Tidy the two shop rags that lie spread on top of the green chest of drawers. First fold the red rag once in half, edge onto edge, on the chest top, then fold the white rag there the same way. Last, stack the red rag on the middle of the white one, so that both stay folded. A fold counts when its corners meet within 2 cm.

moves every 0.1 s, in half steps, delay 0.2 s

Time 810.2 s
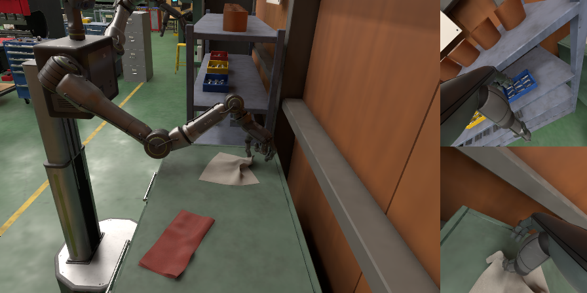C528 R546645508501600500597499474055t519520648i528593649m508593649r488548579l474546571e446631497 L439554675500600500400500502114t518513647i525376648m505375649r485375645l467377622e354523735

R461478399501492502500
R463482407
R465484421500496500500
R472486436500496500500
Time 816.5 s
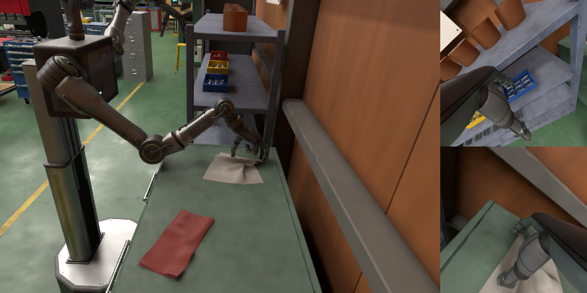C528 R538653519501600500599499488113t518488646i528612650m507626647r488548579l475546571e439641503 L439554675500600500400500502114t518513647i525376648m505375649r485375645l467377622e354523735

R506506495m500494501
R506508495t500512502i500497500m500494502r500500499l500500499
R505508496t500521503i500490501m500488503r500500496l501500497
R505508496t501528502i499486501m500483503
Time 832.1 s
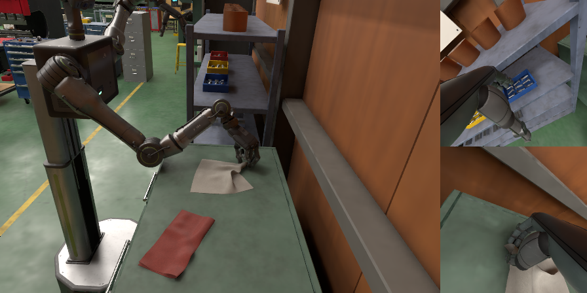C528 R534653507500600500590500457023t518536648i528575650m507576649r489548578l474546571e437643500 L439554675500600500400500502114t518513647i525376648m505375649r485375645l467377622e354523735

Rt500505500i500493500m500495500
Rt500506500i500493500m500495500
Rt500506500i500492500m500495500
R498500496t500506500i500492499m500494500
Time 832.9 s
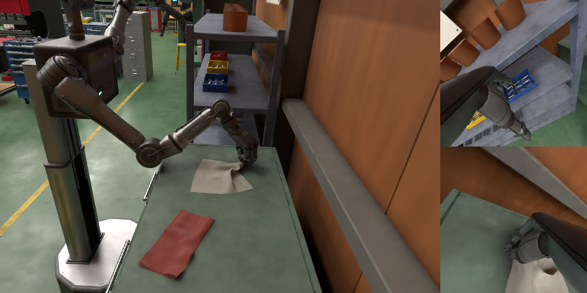C528 R533653506500600500590500457000t518546649i529559649m508564650r489548578l474546571e437643499 L439554675500600500400500502114t518513647i525376648m505375649r485375645l467377622e354523735

Rt501514495i498496499m499494496r500500498l501500498
Rt501520493i498493498m499490495r500500496l501500497
Rt501521492i498492497m499489495
Rr499500497l501501497
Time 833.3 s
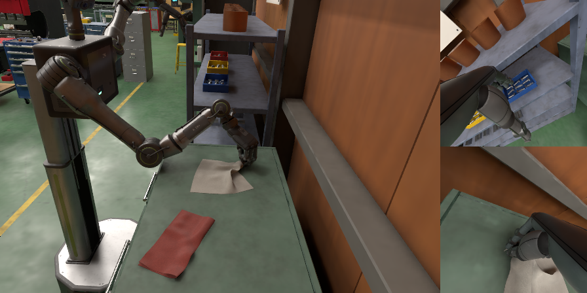C528 R533653506500600500590500457000t518548649i528558649m508563650r489548578l475546571e437643499 L439554675500600500400500502114t518513647i525376648m505375649r485375645l467377622e354523735

Rr499500497l501501497
R497494499t502526489i497491496m498487493r500500497
R497486499498498496500t503528489m498486493r500501497l500500497
R496470500498494492500i496491496r500501497
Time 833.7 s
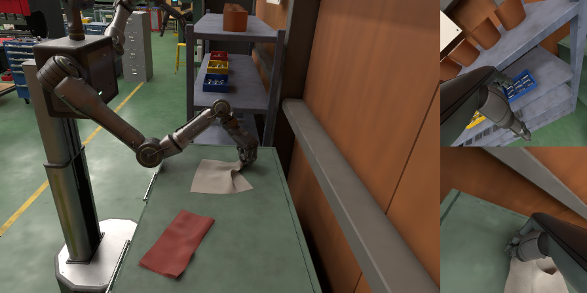C528 R533653506500600500590500457000t518549649i528556648m508563650r488548573l475547567e437643499 L439554675500600500400500502114t518513647i525376648m505375649r485375645l467377622e354523735

R492456502497490488500r500501497l500500497
R486446504494484483500r500501497l500501497
R484444508492480477500i497491496
R483450510492478477500r499501498l500501499
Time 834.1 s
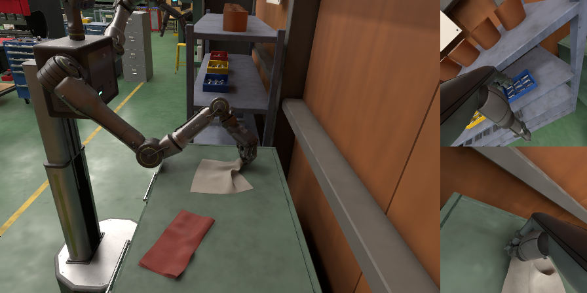C528 R533649506504600499591496460000t517550649i527555648m505562650r488549570l475547563e437643499 L439554675500600500400500502114t518513647i525376648m505375649r485375645l467377622e354523735

R483458510494480478500r499502499l500501499
R486470507495486485500m501487493l500501499
Rr500501499
hold
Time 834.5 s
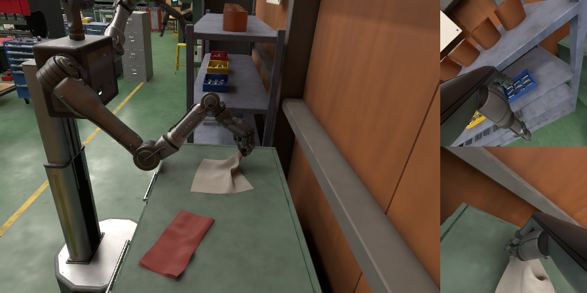C528 R531641508516599495594483471000t516550649i528555648m505561650r488550567l474549561e434646498 L439554675500600500400500502114t518513647i525376648m505375649r485375645l467377622e354523735

hold
Rt503528488
hold
R496498497502498499500
R490498498502492499500
R479498499502484499500
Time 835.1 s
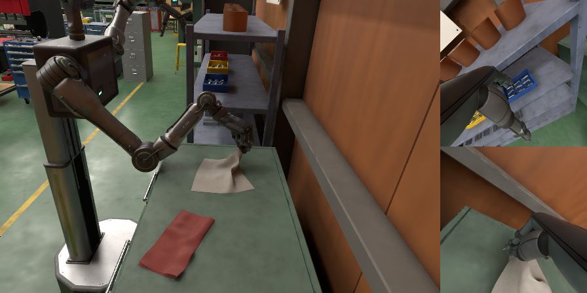C528 R531639508520598494594479474000t517550649i528555648m508561650r488551566l474549560e433647498 L439554675500600500400500502114t518513647i525376648m505375649r485375645l467377622e354523735

R464500499500474500500
R451500499500464500500
R443500500500458500500
R439502502503454501500
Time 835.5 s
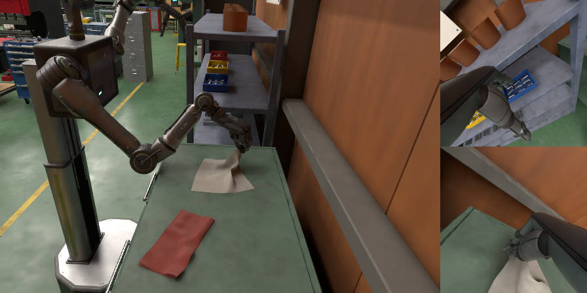C528 R528639509521598496596479481000t517550649i528555648m508561650r488551566l474549560e431649495 L439554675500600500400500502114t518513647i525376648m505375649r485375645l467377622e354523735

R437506503503454501500
R437512503503454501500
R435516504503454501500
R434520505503454501500
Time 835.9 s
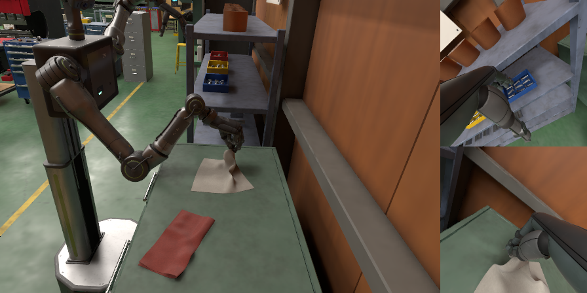C528 R519639510521598501598479505000t517550649i528555648m508561650r488551566l474549560e425652486 L439554675500600500400500502114t518513647i525376648m505375649r485375645l467377622e354523735

R435522504503456501500
R442522503503460501500
R454518502503470501500
R468512502501478502500
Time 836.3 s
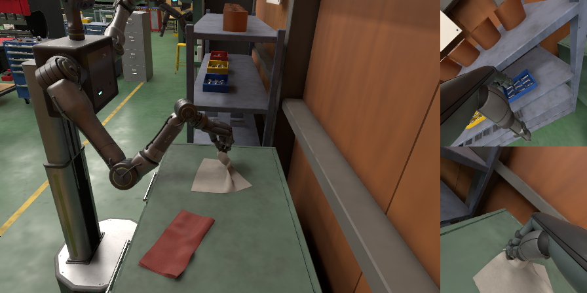C528 R509643511520598507593479530000t516550649i528555648m508561650r488551566l474549560e418655475 L439554675500600500400500502114t518513647i525376648m505375649r485375645l467377622e355524735

R482506500
R491502500
hold
hold
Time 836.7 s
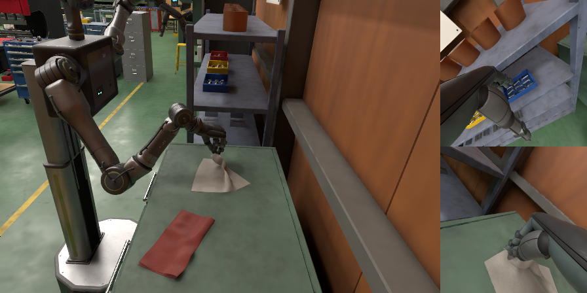C528 R502645512519598510587479544000t516550649i528555648m508561650r488551566l474549560e413656470 L439554675500600500400500502114t518513647i525376648m505375649r485375645l467377622e354523735

hold
R496500497502506495500
R496500497502512490500
R495502498502520486500
R494500501503526483500
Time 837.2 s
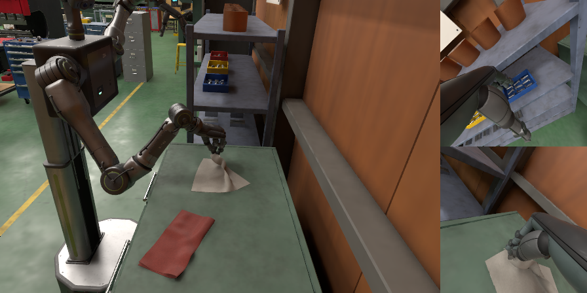C528 R502645512519598510587479543000t516550649i528555648m508561650r488551566l474549560e413656470 L439554675500600500400500502114t518513647i525376648m505375649r485375645l467377622e354523735

R494502501502530481500
R494502501502530481500
R494502501501530479500
R493502499503532479500
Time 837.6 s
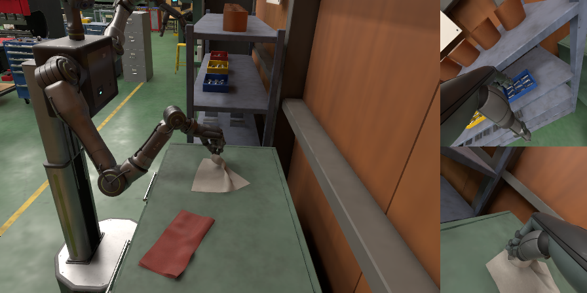C528 R502646512529595508590470531000t516550649i528555648m508561650r488551566l474549560e408661475 L439554675500600500400500502114t518513647i525376648m505375649r485375645l467377622e355523735

R493502499503532479500
R493502499503532479500
R494504501501532479500
R494502501501532479500
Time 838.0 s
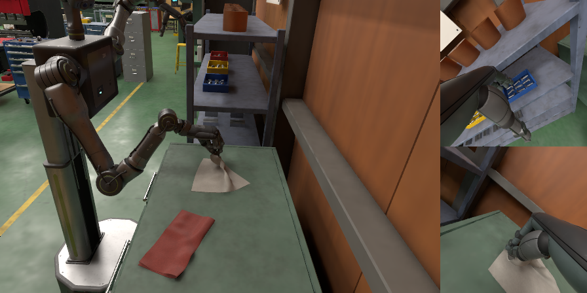C528 R502646512541591504590459514000t516550649i528555648m508561650r488551566l474549560e401668486 L439554675500600500400500502114t518513647i525376648m505375649r485375645l467377622e354523735

R494502501501532479500
R494502501502530481500
R496502500501524484500
R497502499501516488500
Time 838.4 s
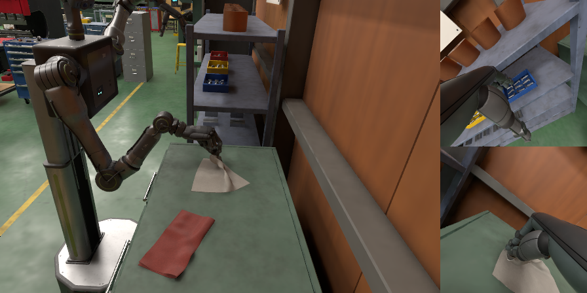C528 R502646512551586497586449497000t516550649i528555648m508561650r488551566l474549560e393674502 L439554675500600500400500502114t518513647i525376648m505375649r485375645l467377622e354523735

R497502499499510494500
hold
hold
hold
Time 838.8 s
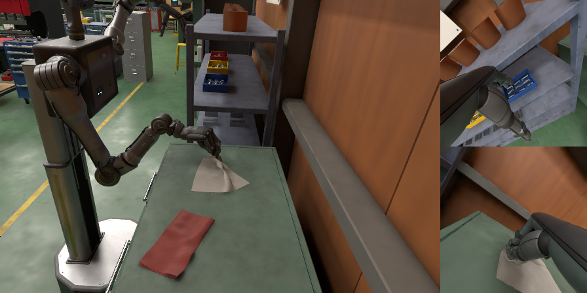C528 R502647512556582492581443487000t516550649i528555648m508561650r488551566l474549560e388676512 L439554675500600500400500502114t518513647i525376648m505375649r485375645l467377622e354523735

hold
R505490497
R516482497500498500500
R527472496501498502500
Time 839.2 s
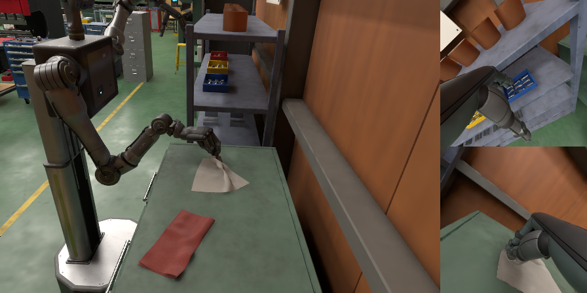C528 R502647512557582491581443487000t516550649i528555648m508561650r488551566l474549560e388676514 L439554675500600500400500502114t518513647i525376648m505375649r485375645l467377622e354523735

R536468496502496504500
R538466496502496504500
R536464496499496503500
R527470496499498503500
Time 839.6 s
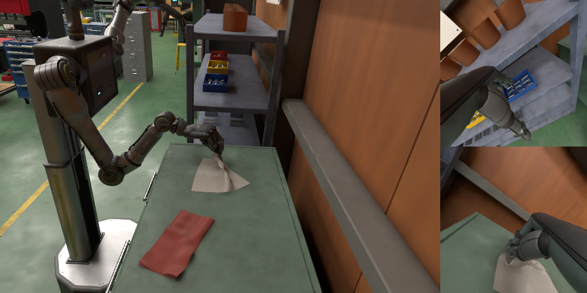C528 R506644512556583492582444488000t516550649i528555648m508561650r488551566l474549560e394674510 L439554675500600500400500502114t518513647i525376648m505375649r485375645l467377622e354523735

R519478498501498502500
R510486498
hold
hold
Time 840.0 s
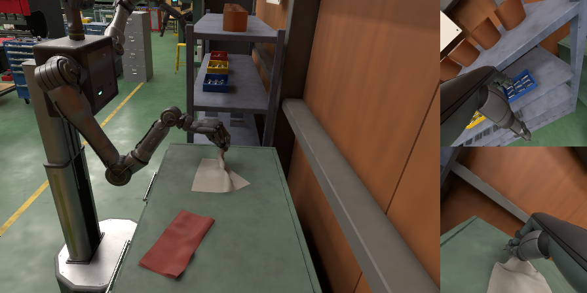C528 R511639512554584493583445489000t516550649i528555648m508561650r488551566l474549560e402670505 L439554675500600500400500502114t518513647i525376648m505375649r485375645l467377622e354523735

hold
R500500496506494499500
R504502494513488499500
R508502489523480498500
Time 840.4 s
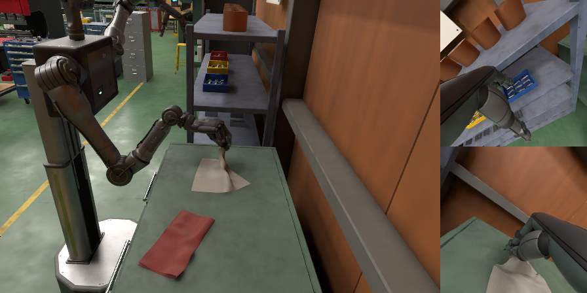C528 R512638511554584493583445489000t516550649i528555648m508561650r488551566l474549560e404669504 L439554675500600500400500502114t518513647i525376648m505375649r485375645l467377622e354523735

R514502487530476497500
R515502484534472497500
R516502486535472499500
R514502487537470498500
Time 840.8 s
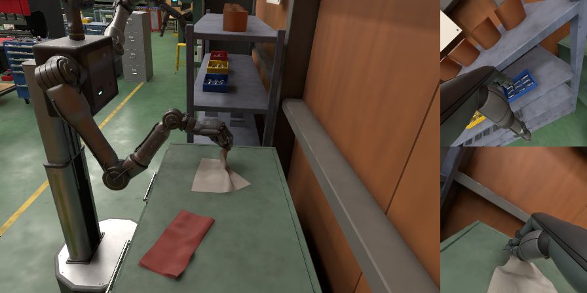C528 R514639511555583507583445491000t516550649i528555648m508561650r488551566l474549560e403668493 L439554675500600500400500502114t518513647i525376648m505375649r485375645l467377622e354523735

R515502489537470498500
R516504486536470496500t504527489
R516504486536472496500
R515504484534474497500
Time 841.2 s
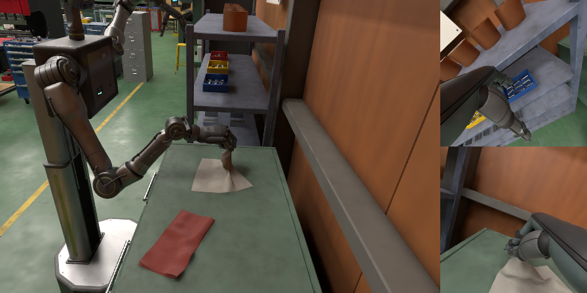C528 R517639511552579531584446495000t516550649i528555648m508561650r488551566l474549560e402664475 L439554675500600500400500502114t518513647i525376648m505375649r485375645l467377622e355524735

R514502487530478497500
R510500489523484498500
R507498492517488499500
hold
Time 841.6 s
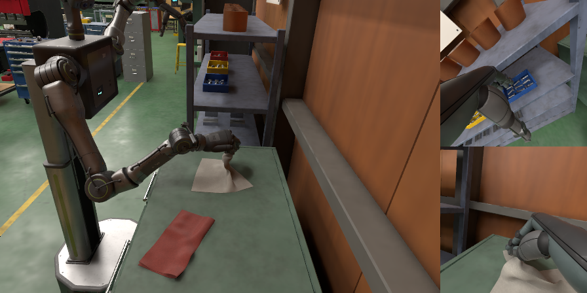C528 R519640510547571553584446498000t516550648i528555648m508562650r488551566l474549560e401660464 L439554675500600500400500502114t518513647i525376648m505375649r485375645l467377622e355524735

hold
hold
hold
R497500499
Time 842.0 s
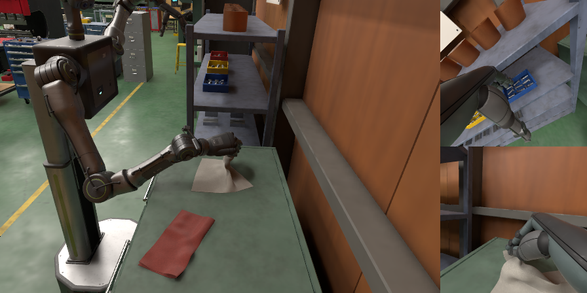C528 R520640510544566561584445499000t516550648i528555648m508562650r488551566l474549560e401659461 L439554675500600500400500502114t518513647i525376648m505375649r485375645l467377622e354523735

hold
R499500498502502504500
R505500497506506508500
R513500499509510515500
R519502498515516522500
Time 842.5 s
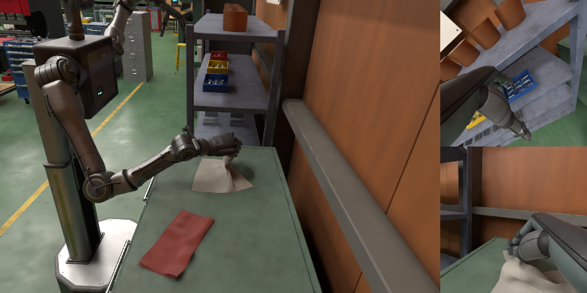C528 R521640510544566561584446498000t516550648i528555648m508562650r488551566l474549560e401659461 L439554675500600500400500502114t518513647i525376648m505375649r485375645l467377622e355523735

R523502498517520527500
R525504497519522531500
R525504497519522531500
R527502496521522530500
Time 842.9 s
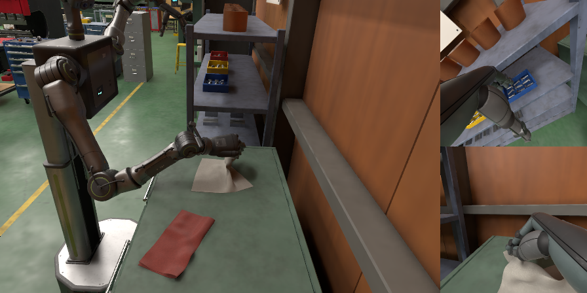C528 R524641509541566563590458486000t516550648i528555648m508561650r488551566l474549560e404658463 L439554675500600500400500502114t518513647i525376648m505375649r485375645l467377622e355523735

R525504497521522530500
R525504497520522533500
R525506497519522531500
R525506497519524531500
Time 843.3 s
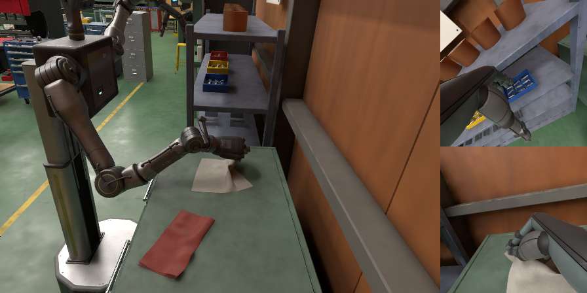C528 R529642509537565566593477470000t516550649i528555648m508561650r488551566l474549560e410656466 L439554675500600500400500502114t518513647i525376648m505375649r485375645l467377622e354523735

R527508496516526530500
R525508497515526528500
R525510497515526528500
R525512497515528528500
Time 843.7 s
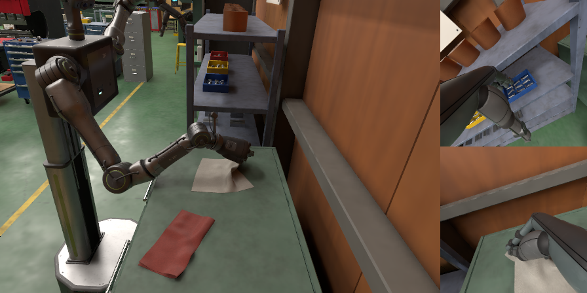C528 R533643509535564568590498456000t516550649i528555648m508561650r488551566l474549560e416654469 L439554675500600500400500502114t518513647i525376648m505375649r485375645l467377622e355524735

R524510495515528528500
R522510496515526526500
R518508496513520523500
R513506499509516518500
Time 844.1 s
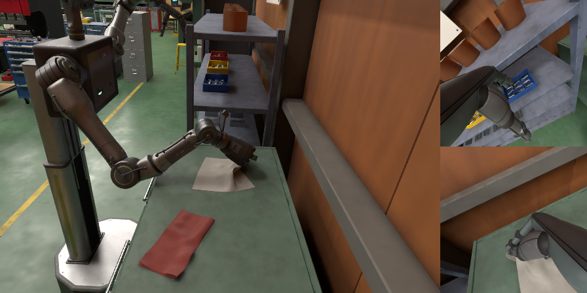C528 R538645509535563569581517443000t516550648i528555648m508561650r488551566l474549560e422651473 L439554675500600500400500502114t518513647i525376648m505375649r485375645l467377622e355524735

R507502497505510511500
hold
hold
hold
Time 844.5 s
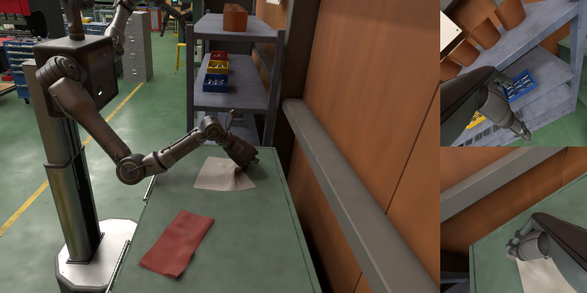C528 R540646509535563569573528438000t516550648i528555648m508561650r488551566l474549560e426648476 L439554675500600500400500502114t518513647i525376648m505375649r485375645l467377622e355524735

R494496501494496496500
R490492502488492493500
R483488506480488485500
R478484506475484481500
R475482507472480478500
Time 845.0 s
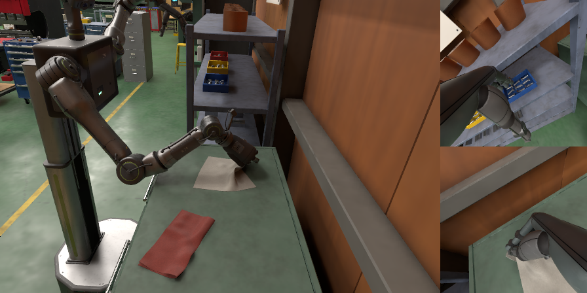C528 R540646509535564568574525438000t516550649i528555648m508561650r488551566l474549560e426648476 L439554675500600500400500502114t518513647i525376648m505375649r485375645l467377622e355524735

R475482507472478478500
R474484510469478477500
R474486510469478477500
R471490509469478477500
